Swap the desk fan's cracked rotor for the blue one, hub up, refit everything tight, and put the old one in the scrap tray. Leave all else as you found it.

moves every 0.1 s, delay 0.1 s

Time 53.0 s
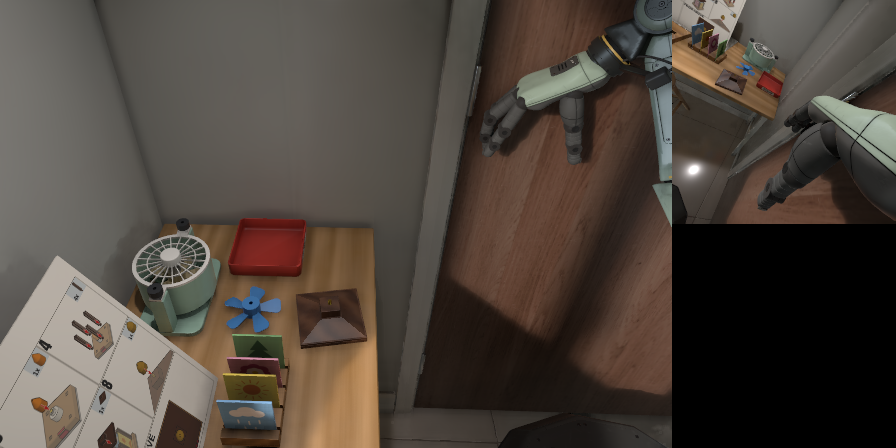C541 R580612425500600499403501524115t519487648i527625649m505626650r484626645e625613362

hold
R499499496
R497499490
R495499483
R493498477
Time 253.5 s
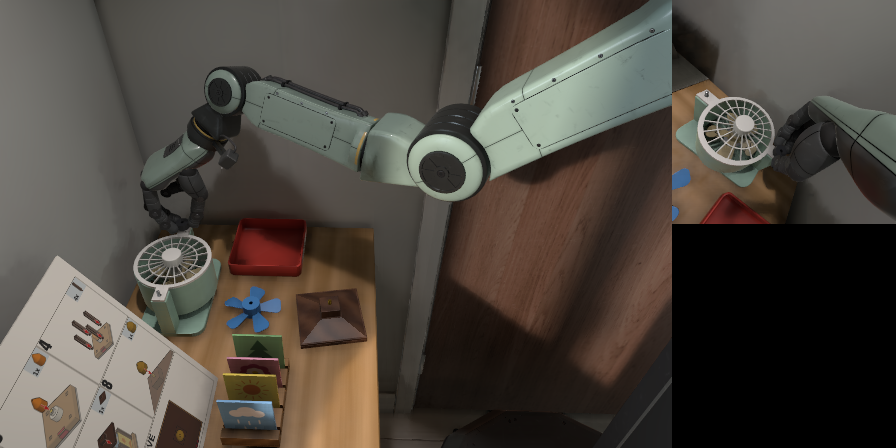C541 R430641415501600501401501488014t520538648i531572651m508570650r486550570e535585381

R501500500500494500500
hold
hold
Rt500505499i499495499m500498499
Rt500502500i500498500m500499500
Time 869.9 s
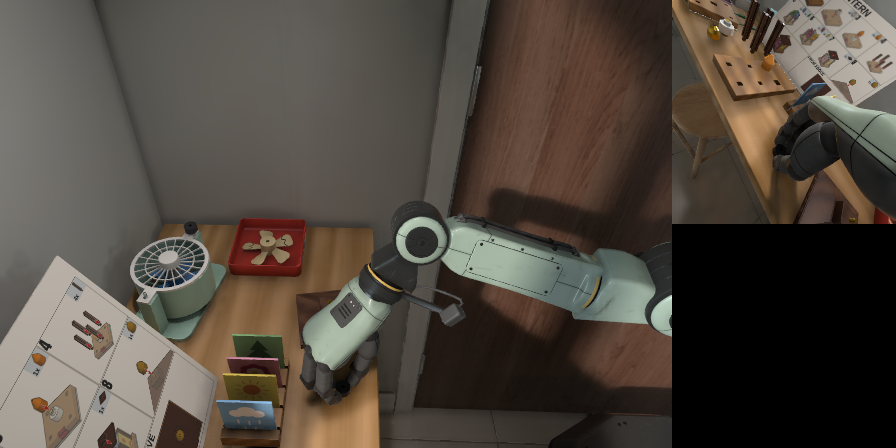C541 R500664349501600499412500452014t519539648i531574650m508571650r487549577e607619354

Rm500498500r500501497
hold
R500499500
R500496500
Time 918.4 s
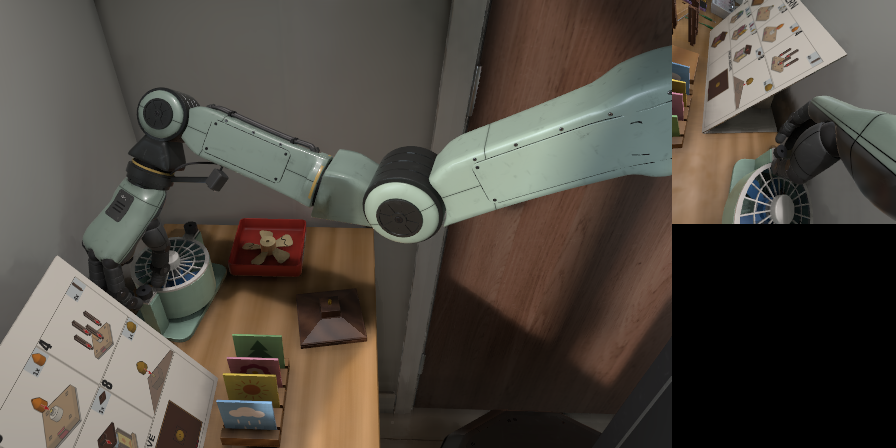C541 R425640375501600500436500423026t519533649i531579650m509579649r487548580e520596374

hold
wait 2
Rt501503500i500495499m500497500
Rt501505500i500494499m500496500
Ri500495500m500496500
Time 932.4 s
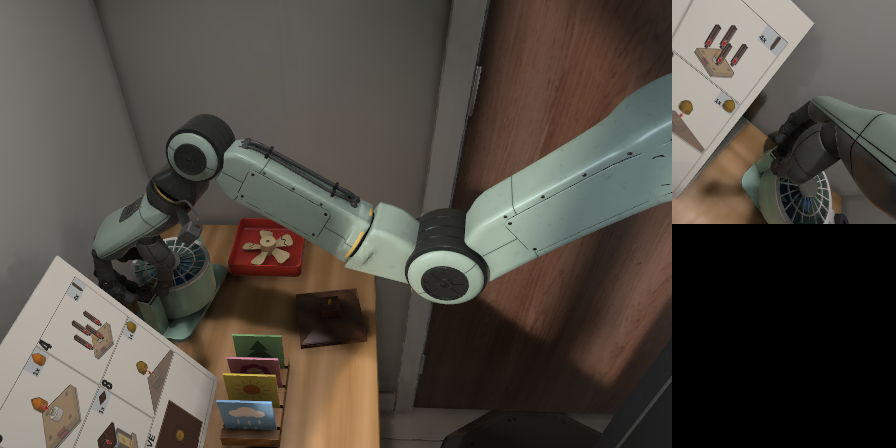C541 R425641374500600499401500486027t519533649i531579650m508579650r487548580e532612364

R501499500499468500500
R500499501500471500500
R500499500500474500500
R501499500500478499500
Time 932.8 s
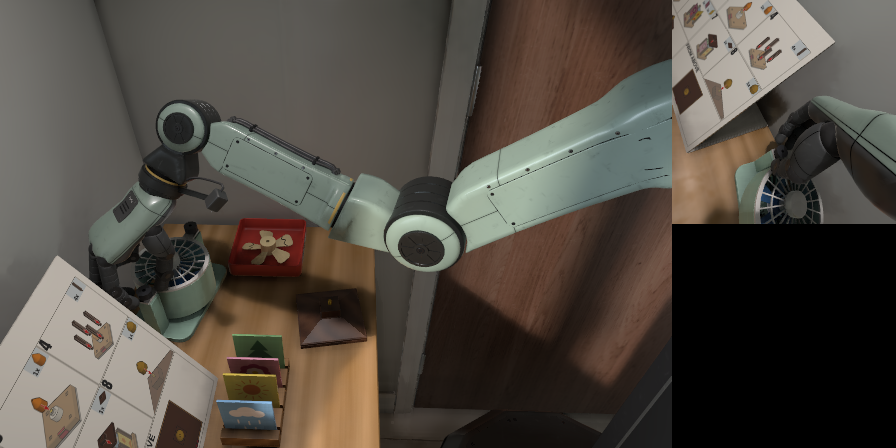C541 R425640375500600499419499442027t519533649i531579650m508579650r487548580e526604371

R500499500500483498500
R500499500500491499500
hold
hold
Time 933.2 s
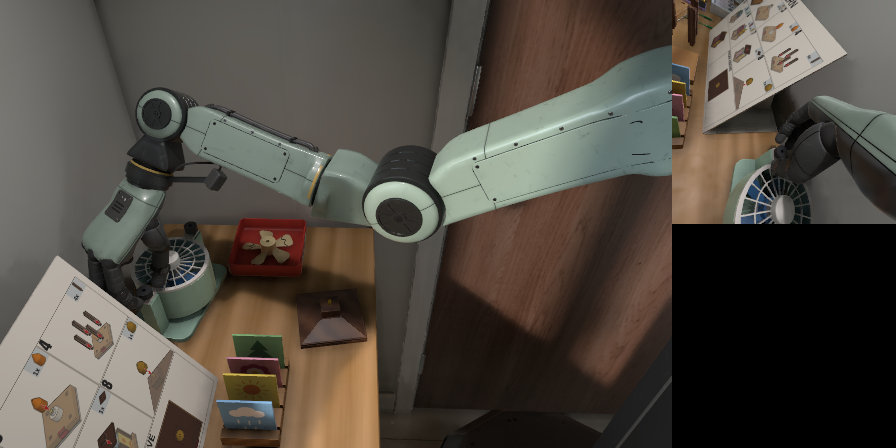C541 R425640375501600500436501423027t519533649i531579650m508579650r487548580e520596374

hold
Rt500504500i500496500m500497500
R499501501t500506500i500494500m500495500
Ri500494500
R499500500t500505500i499494500m500495500
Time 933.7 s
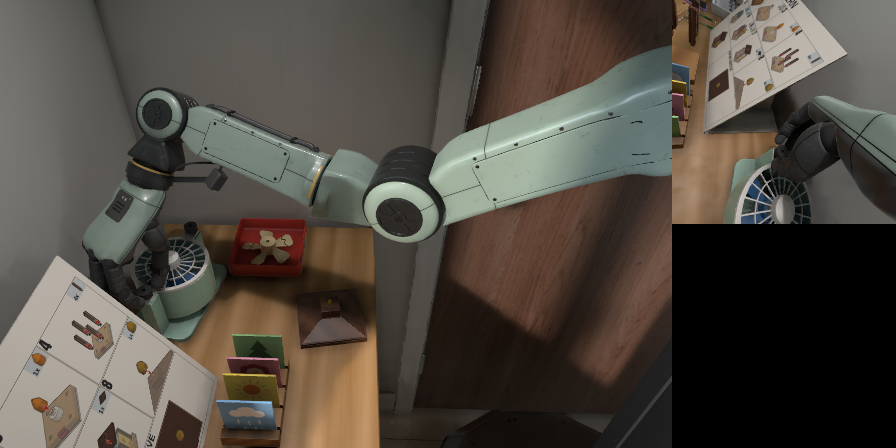C541 R425640375501600500436501423021t519536649i531575650m508576650r487548580e520596374

Rt500505500i499499500m500495500
Rt500500499m500495500
Rt501504499i500496499m500499499
Rt501506498i500494498r500500497
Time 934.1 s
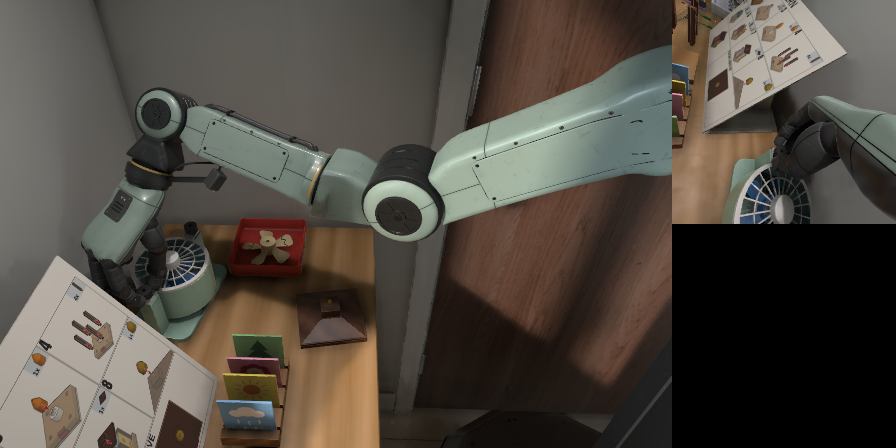C541 R425640375501600500436501423015t519538649i531573651m508572651r487548580e520595374

Rt500506499i500495499r500500496
Rt500505499i499497499
Rr500500497
Rr500501497
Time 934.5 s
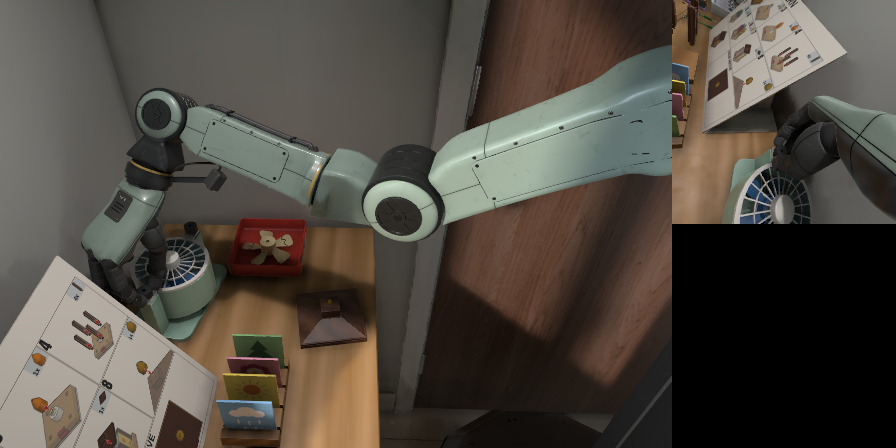C541 R425640375501600500436501423014t519539649i531572650m508573650r487548576e520595374

hold
hold
R500500500500502500500
R500500500501507500500i499496499m500498499r500500499
R500500500501511500500
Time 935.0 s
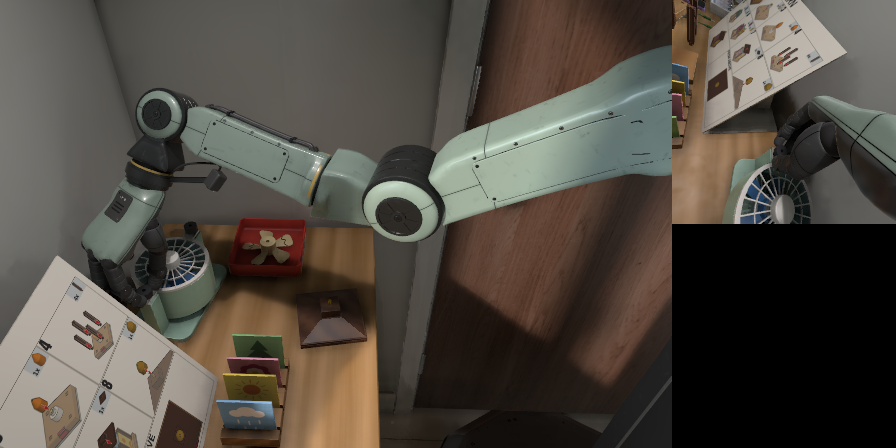C541 R425640375502600500435501424014t519539649i531572650m508573650r487549573e520596374

R500500500500514500500
R500500500500517500500m500499500
R500500500500519500500
R500500500500520500500t502505499
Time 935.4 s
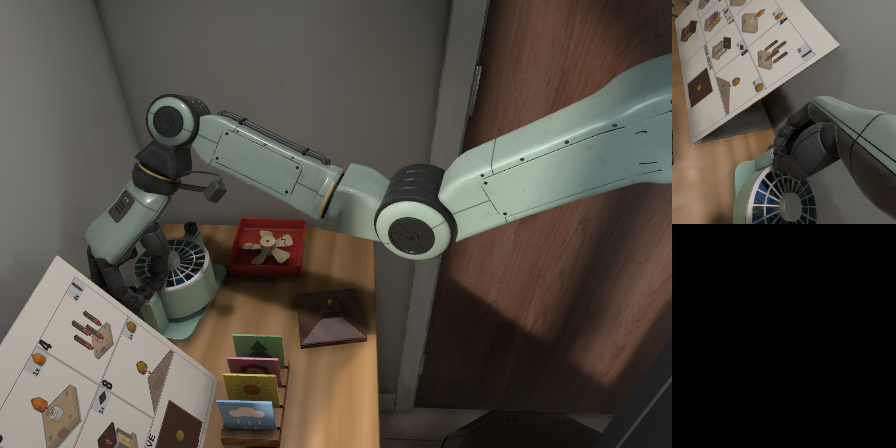C541 R425640375502600500420501439014t518539649i531572650m508573649r487549572e524602371

R500500501500522500500t502506498m500498499r500501499
R500500500501523500500
R500500500501524500500r500501499
R500500500500525500500i499495499r500500499
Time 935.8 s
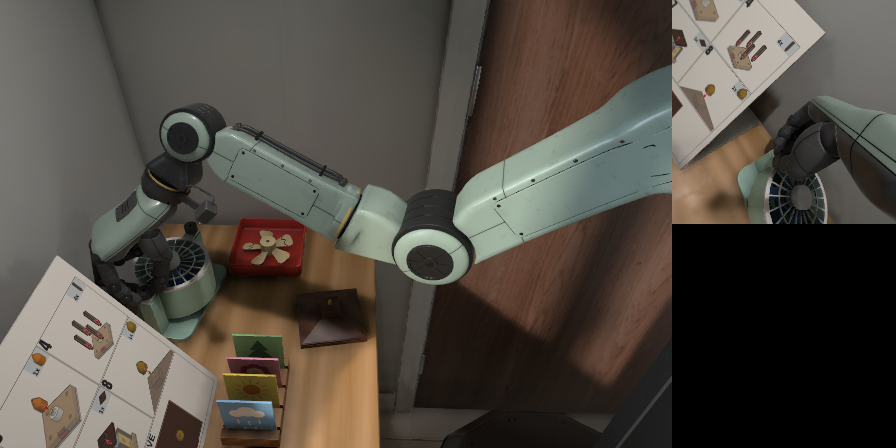C541 R425640375502600499405501469014t519539648i531572650m508573649r487550572e530609367

R501500500500525500500
R500500500501525500500
R500500500501525500500
R500500500500524500500
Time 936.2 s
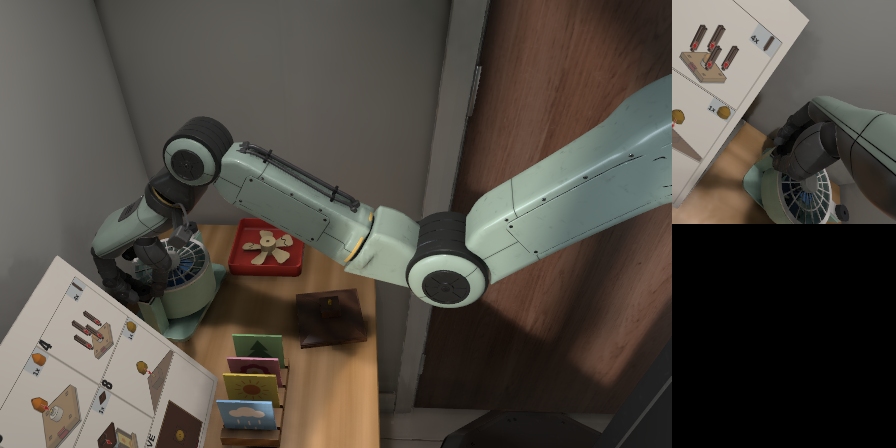C541 R425640374501600498400501507014t519539648i531572651m508573649r487550571e533613361

R500500500500523500500
R501500500500522500500
R501500500500521500500
R500500500500519499500
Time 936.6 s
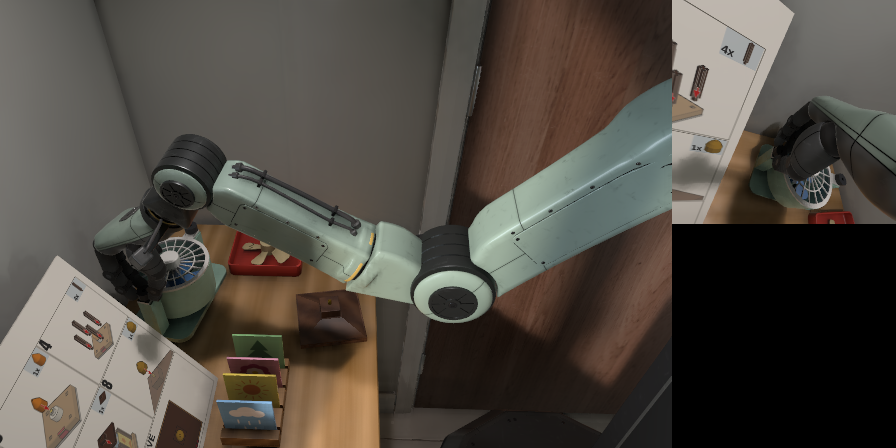C541 R425640374500600497410501543014t519539648i531572651m508572649r487550571e533614356

R500500500500517499500
R500500500501515500500t501505499i499496498m500499500
R500500500501513500500
R501499500500509500500t501504499i500497499r500500501
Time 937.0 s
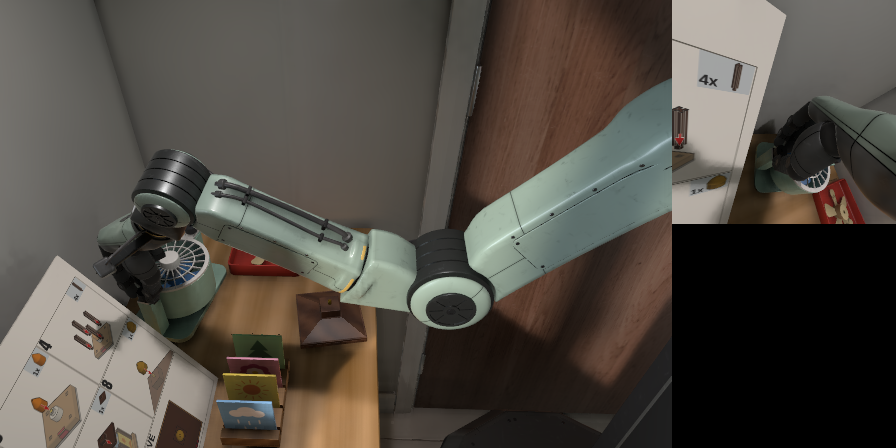C541 R425640374499600497424501565014t519539648i531571651m508572649r487550571e531612353

Rt501505499
R500500500r500500502
hold
hold
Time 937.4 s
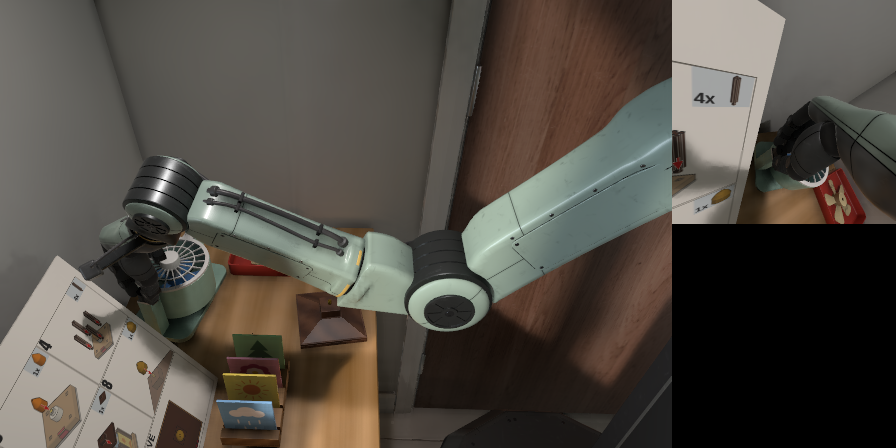C541 R425640374499600497430501571014t519539649i532571650m508572650r487550572e530612352

Rt501502500i499498500m500499500
Rt500499500i500499500m500499500r500500499
Ri500501500m500501500
hold
Rt500499500i500502500m500502500
Rm500502500
Rt500495500i500506500m500505500r500500501
Ri499507499m500505500r500499504
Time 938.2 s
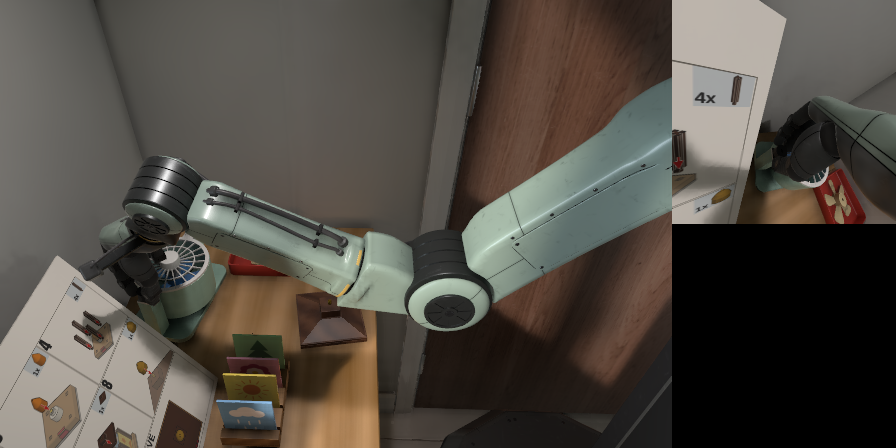C541 R425640374499600497430501571018t519537649i532574651m508575650r487550572e530612352

Rt501497500i499505499r500499506
Rr500499505
Rr500499504
hold
